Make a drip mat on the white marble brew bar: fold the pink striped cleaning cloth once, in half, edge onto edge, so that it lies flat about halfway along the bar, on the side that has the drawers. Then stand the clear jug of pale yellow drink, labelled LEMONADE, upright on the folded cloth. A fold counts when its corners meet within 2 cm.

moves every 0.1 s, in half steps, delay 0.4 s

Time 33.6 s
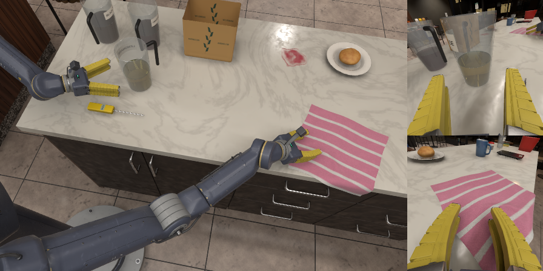C563 R597723362584541536539500408061e477697291 L419709422589524539540500408110e297662439

R423508520500490502500
R421508519498492500500e451542491
R419508521498492500500e446540494
R419508519500492500500e448536494
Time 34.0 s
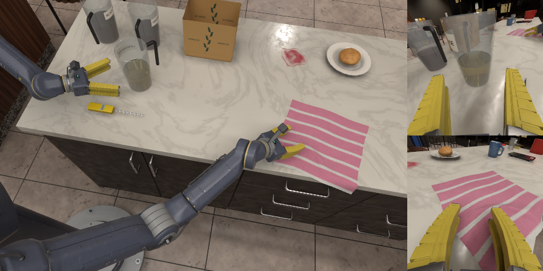C563 R582723367580540544548500412061e468707286 L418709422589524539540500408110e297662439

R419508517500490502500e451534492
R426508516498492502500
R451508511
R481508504500498500500
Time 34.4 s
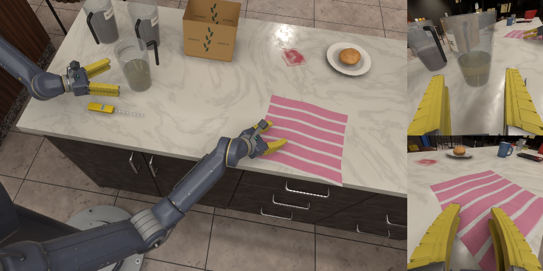C563 R566723371578540549553500415061e459716284 L418709422589524539540500408110e297662439

hold
hold
hold
Re523496478
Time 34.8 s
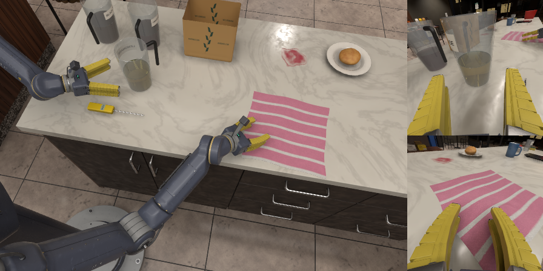C563 R552723374575540552557500418061e450721283 L418709422589524539540500408110e297662439

Re545490458
Re554486451
Re556480452
Re558476454
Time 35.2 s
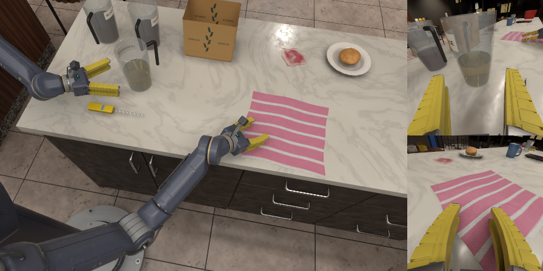C563 R552723375575540553557500418061e450721283 L418709422589524539540500408110e297662439

R498508500e557472458
Re557468460
Re556464464
Re555460468
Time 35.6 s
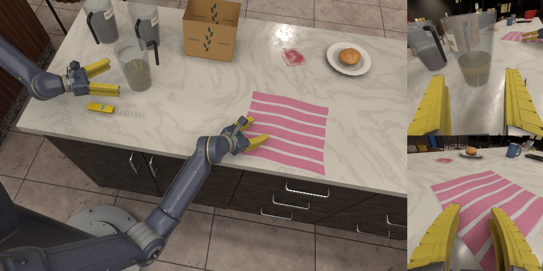C563 R552723375575540552557500418061e460718274 L418709422589524539540500408110e297662439

Re554456472
Re552454475
Re551452479
Re548450483
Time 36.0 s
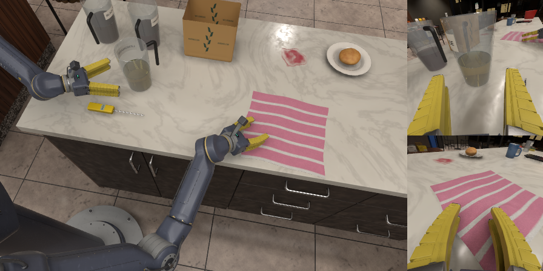C563 R552723375575540552557500418061e471712266 L419709422589524539540500408110e297662439

Re535462488
hold
hold
R479508502
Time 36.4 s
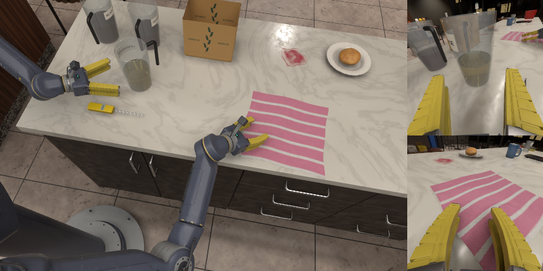C563 R552723375575540552557500418061e482702261 L418709422589524539540500408110e297662439

R456508506
R429508509498498502500
R414508512
R406508512
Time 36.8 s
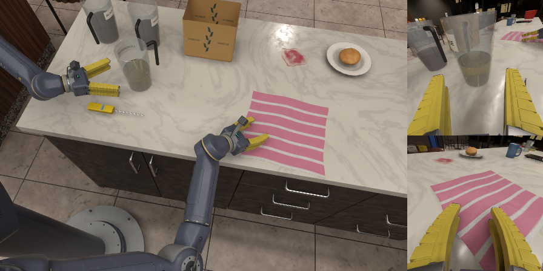C563 R552723375575540553557500418061e486698260 L418709422589524539540500408110e297662439

R406508514
R406508514500498500500
R406508512
R404508512
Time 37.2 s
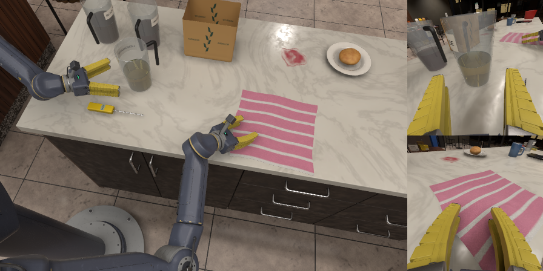C563 R540723376575540553558500418061e483702260 L419709422589524539540500408110e297662439

R406508512498498502500
R406508514
R406508512
R404508512
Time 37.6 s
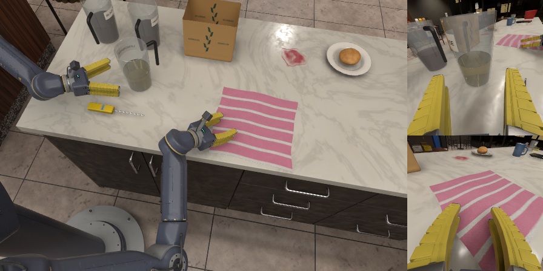C563 R521723379574540554558501419061e475709262 L419709422589524539540500408110e297662439

R404508512498498500500
R406508514
R408508513
R423508510
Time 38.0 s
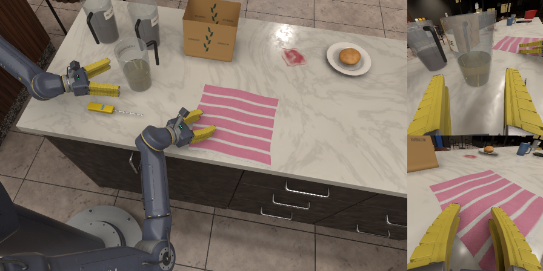C563 R502723382574540554559500419061e466716266 L419709422589524539540500408110e297662439

R442508505
R467508502
hold
hold
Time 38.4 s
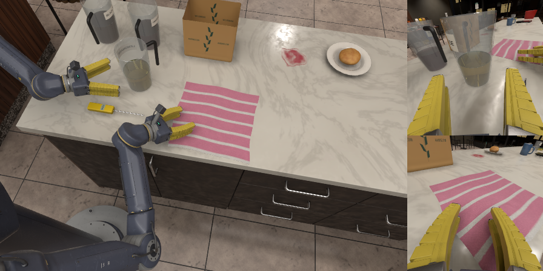C563 R483723385574540554559500419061e454722271 L419709422589524539540500408110e297662439

hold
R498486500 L492486476496506509486
R500466500498498502497 L483472450493512517472
R510454500499502506500 L479464439492514519500
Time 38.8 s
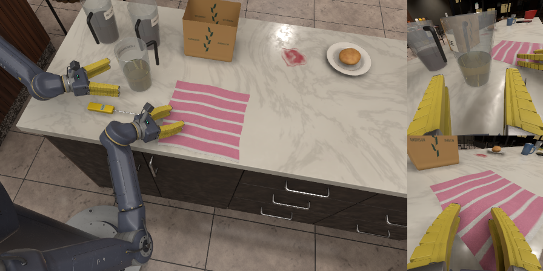C563 R476723386574540554559500419061e449725273 L419709422589524539540500408110e297662439

R525462499498508512500 L481466439494514519460
R547470499496516520500 L491468441494516521466e511456514
R564476498495524527496 L503472443492516521472e529456518
R572480498494526531500 L520480449493518523500
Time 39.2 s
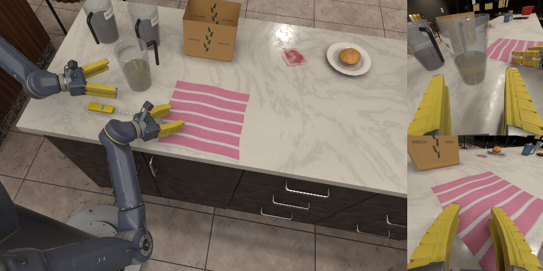C563 R476720386573541555560500420061e449724274 L417706417589530535536500407110e296658440

R572480498494526531500 L534486452495520527494
R572484498494526533500 L551490455496522530500
R572486498494528533496 L565496460496522532494
R570492497494530529500 L572500463496520532500
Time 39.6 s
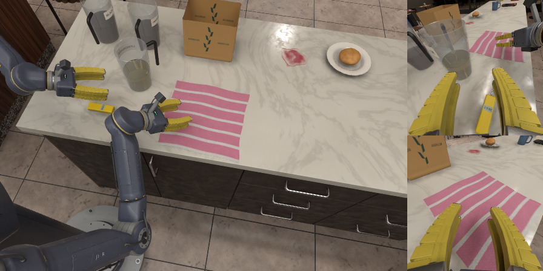C563 R485713386572552546550506414058e447723283 L414699405587544524526501403064e298650443

R570494497493530527496 L576500466496520532495
R569498499491532527500 L577506472496520532500
R569500499489532524496 L579510481496520530497
R570504497488532522500 L581518493499518526500
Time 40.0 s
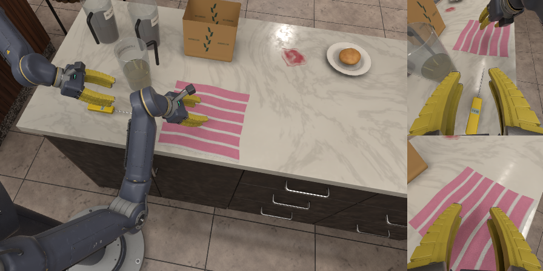C563 R500710385564571530531512406055e444716299 L424697395578562510511502401055e317640447

R570506497490532522496 L583526504501514525500
R564510498490532522500 L584534516503512525500
R558514497490530520500 L585538523503512525496
R543524498494518511500 L585540526504512523500
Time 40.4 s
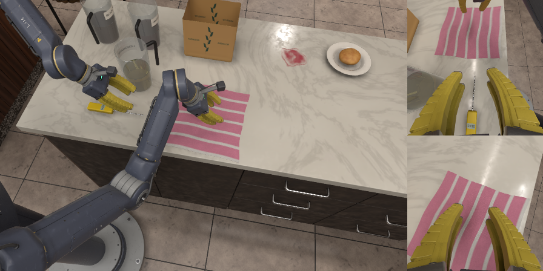C563 R515710385553584512506510401050e447704314 L441699389563578498496501400050e343624445

R529532497 L578542527502512521500
R515524497 L556546527501508515500
R506508499502500498500 L534548525
L515532517
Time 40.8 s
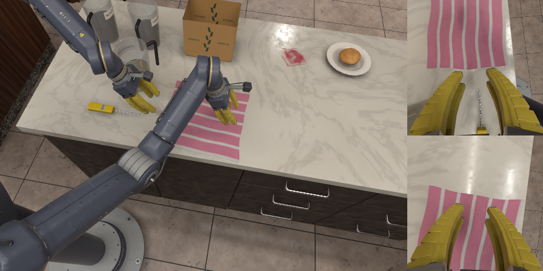C563 R529712385538592494482501402048e456686324 L459705391547588494486500401047e366614437

hold
L500500500
hold
hold
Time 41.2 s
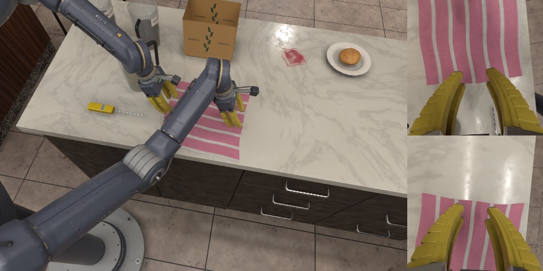C563 R532716384537593492480500402048e459684323 L472715397536593492480499402047e380619430

hold
R500522498 L500522498
R500542498 L501544494500502500500
R501544496 L501544494
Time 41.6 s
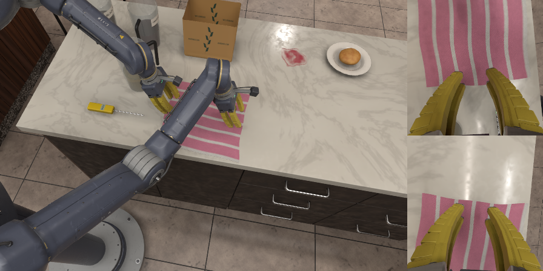C563 R532716384537593493480500402048e459685323 L473716397537593492480500402047e380621430

R500528498 L500528500e509514496
R498520500500500500500 L500520502
R500518500 L500518500
R500512500 L500512500
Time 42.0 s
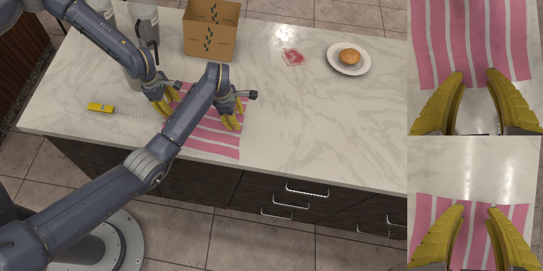C563 R533722384537593492480500402048e460686322 L473722396536593492479500402047e381624430

R500508500500500500497
hold
hold
hold
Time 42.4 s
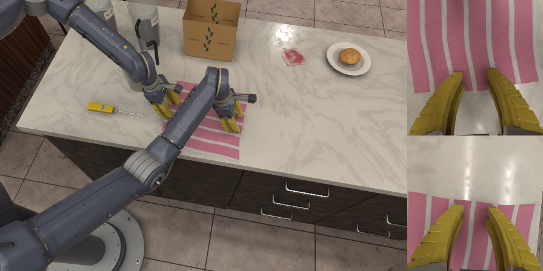C563 R532726384537593492480500402047e460687321 L473726397537593492479500402047e382627429

hold
hold
hold
R498506500500500500492 L496506499500500500492
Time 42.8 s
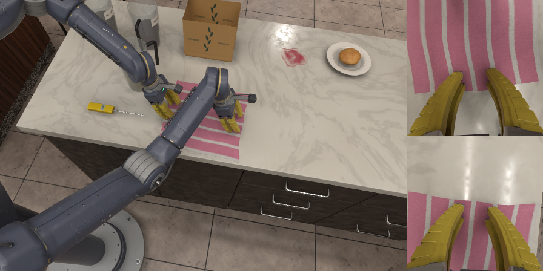C563 R532726384537593492480500402046e460687321 L473726397537593492479500402047e382627429

R496504501500500500490 L494504501500500500490
R494504501500500500490 L494504501500500500490
R496504501500500500490 L496506501
R496504501500500500492 L496506501500500500490
R498504502500500502490 L496506501500500500490
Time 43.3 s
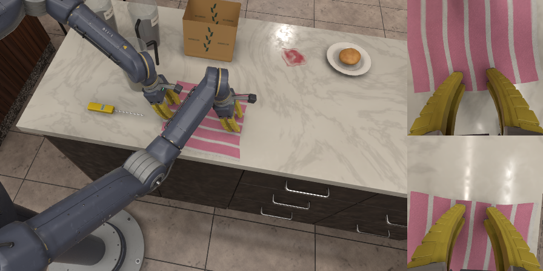C563 R532726384537593492480500402038e460687321 L473726397537593492479500402046e382627429

R498504500 L498506502500500500490
R502506498500500500490 L502506500500500502490
L502506500500500502490
R504506499500500500492 L502506500500500500490
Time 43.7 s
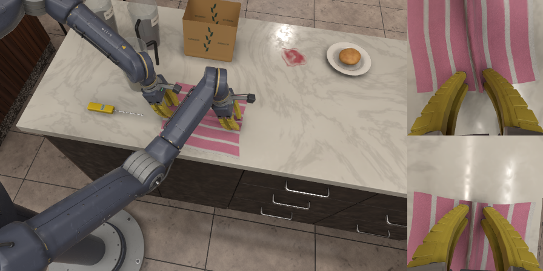C563 R531726384537593492480500402025e459688321 L472726397537593492479500402031e381627430

R504506499500500500493 L502506500500500500491
R502506498500500500495 L502506498500500500492
R502506498 L504506499500500500495
R502504498
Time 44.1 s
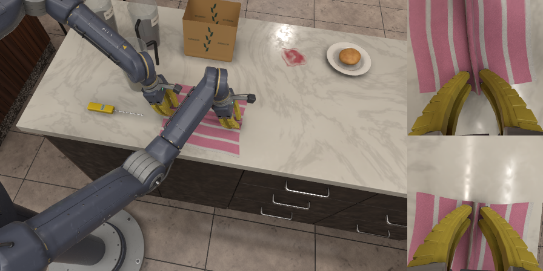C563 R532726384537593493480500402013e459688321 L472726397536593492479500402016e382627429

R502502498 L502502500
R502500498498500500507 L500500500500500500506
R502498500 L500498500
R500496500
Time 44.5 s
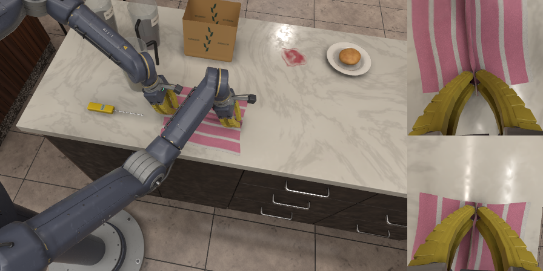C563 R532726384536593493480500402002e460688320 L473726397536593492479500402003e382627429

R500498500
R500500500502500500495 L500500500500500498495
R500500500500500500489 L500500500500500500495
L500498500500500500495
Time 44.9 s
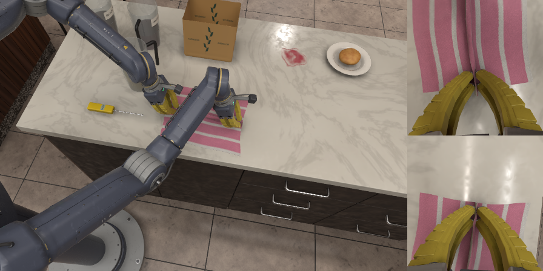C563 R532726384536593492480499402006e460687321 L473726397536593492479500402009e382627429

L502500500
hold
hold
L500498500
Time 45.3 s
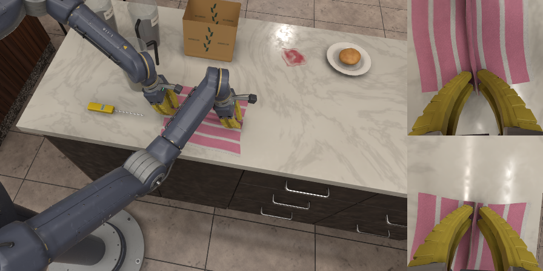C563 R532726384536593492480500402008e460687321 L473726397536593492479500402006e382627429

hold
hold
hold
hold
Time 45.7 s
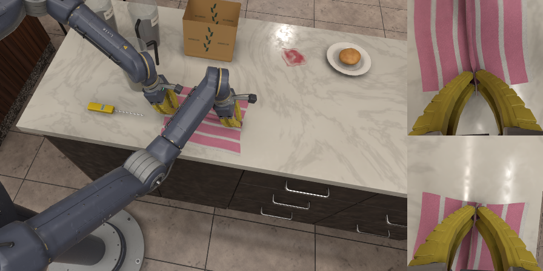C563 R532726384536593492480500402001e460687321 L473726397537593492479500402003e382627429

hold
hold
hold
hold
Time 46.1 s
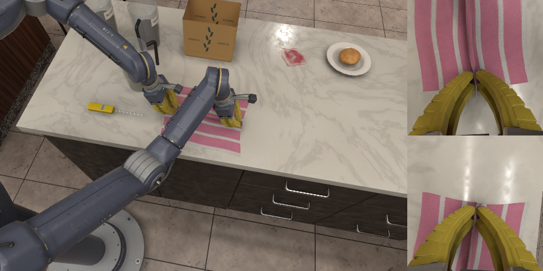C563 R532726384536593492480500402001e460687321 L473726397537593492479500402003e382627429

hold
hold
hold
hold
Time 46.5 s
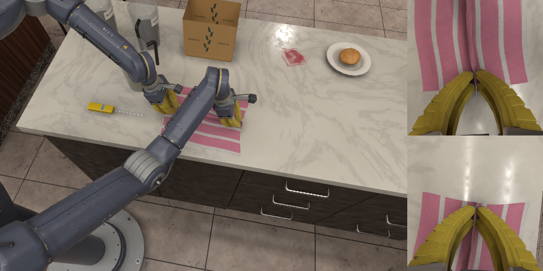C563 R532726384536593492480500402001e460687321 L473726397537593492479500402003e382627429

hold
hold
hold
hold
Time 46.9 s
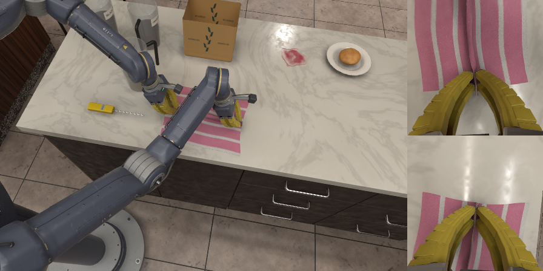C563 R532726384536593492480500402001e460687321 L473726397537593492479500402003e382627429

hold
hold
hold
hold
hold
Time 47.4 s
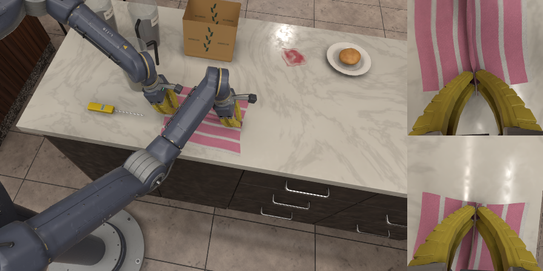C563 R532726384536593492480500402001e460687321 L473726397537593492479500402003e382627429

hold
hold
hold
hold
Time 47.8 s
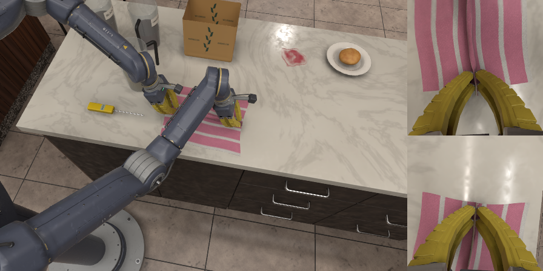C563 R532726384536593492480500402001e460687321 L473726397537593492479500402003e382627429

hold
hold
hold
hold
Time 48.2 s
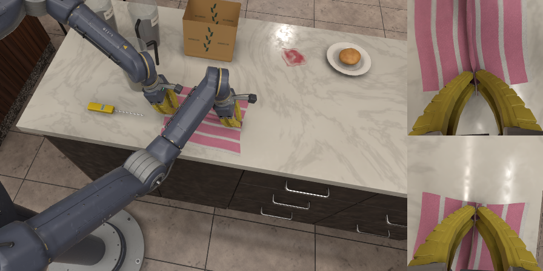C563 R532726384536593492480500402001e460687321 L473726397537593492479500402003e382627429

hold
hold
hold
hold
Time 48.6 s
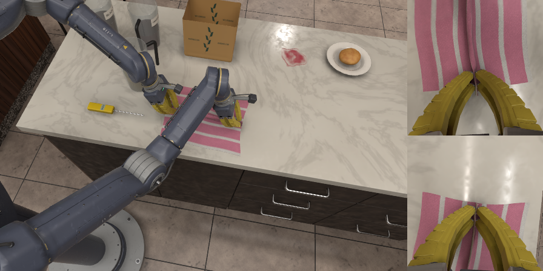C563 R532726384536593492480500402001e460687321 L473726397537593492479500402003e382627429

hold
hold
hold
hold
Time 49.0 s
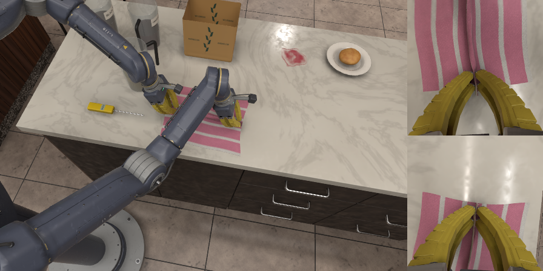C563 R532726384536593492480500402001e460687321 L473726397537593492479500402003e382627429

hold
hold
hold
R500496500 L500498500
R500486500 L500488500
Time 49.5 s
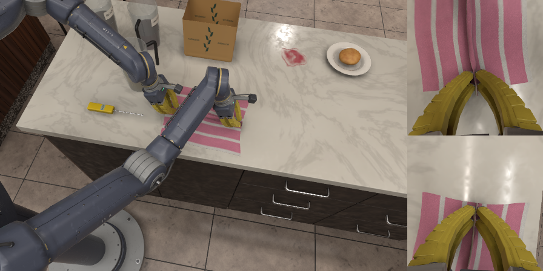C563 R532726384536593492480500402001e460687321 L473726397537593492479500402003e382627429

R500474502 L500474500
R501460504 L502458502
R502448509 L502448509
R503436515 L503438517
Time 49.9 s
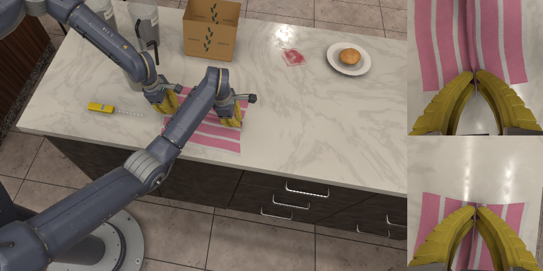C563 R532725384536593492480500402001e460687321 L473725397537593492479500402003e382627429

R504430521500502500500 L504432521e485454505
R505426527 L505426525e485452503
R505428527500500500500 L505426527
R506432532 L506434532
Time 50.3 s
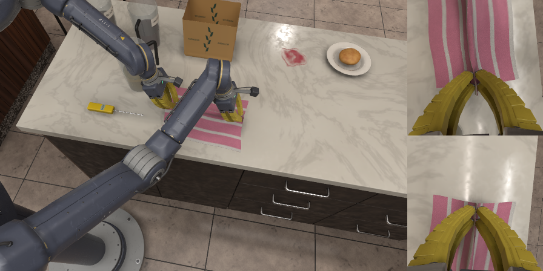C563 R533716385536593492480500402001e460684323 L473716398537593492479500402003e381622430

R507440536 L507440536
R509448540 L509448540
R507456540 L509456540
R505472525 L505474525
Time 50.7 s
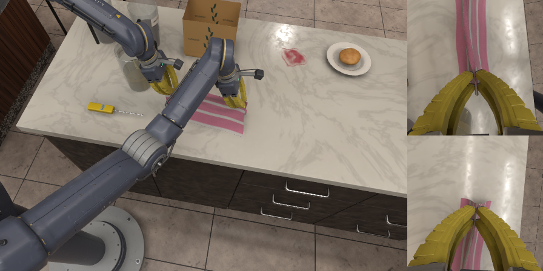C563 R534701390536593492479500402001e462673329 L474700403537593492479500402003e377612431

hold
hold
R500500500
L500500500
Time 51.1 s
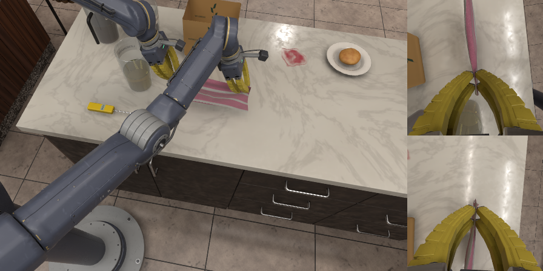C563 R535690399537593492479500402001e465655334 L476690412537593492479500402003e374609432

hold
R500502498 L498502498e503492496
R496510479 L496510479
R492522458 L492520456
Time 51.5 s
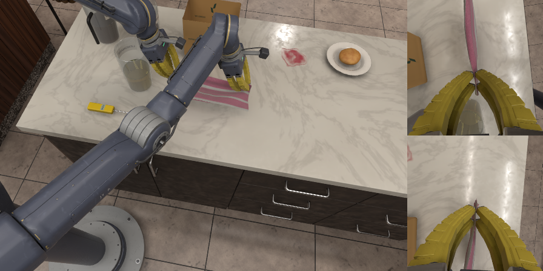C563 R536690399536593492479500402001e465652335 L476690412537593492479500402003e374609432

R489532443 L491528443
R489532441 L488532445
R489536441 L486534444
R489538443 L489538443e521502488
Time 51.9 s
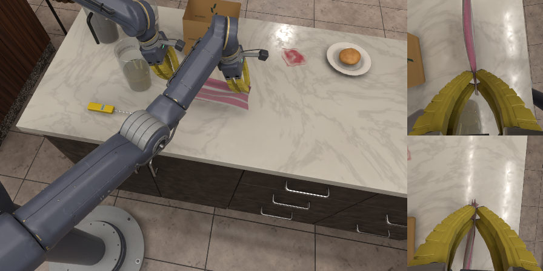C563 R535691396537593492479500402001e464656334 L475691409537593492479500402003e374608432

R490542445 L490540445
R490542447 L490540447
R491544451 L489544451
R491544453 L490544455
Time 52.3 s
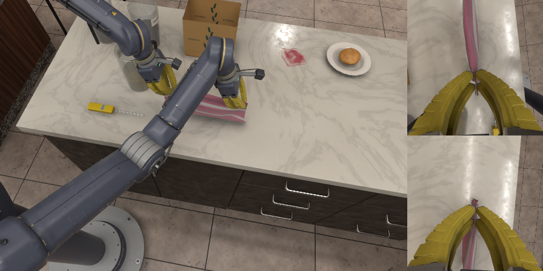C563 R532698384537593493480501402001e460675329 L473698397537593492479500402003e377608430

R490546455 L492544456
R490546455 L490546455
R492546458 L490544457
R494544458 L492542458
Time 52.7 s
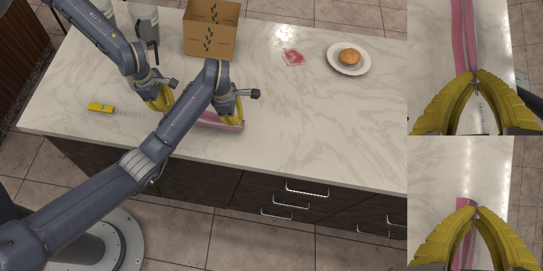C563 R530707373537593493479500402001e455689323 L471707386537593492479500402003e382610428

R493538464 L493536464
R494532468 L494532468
R494526470e495528471 L494528470
R495526473 L495524473
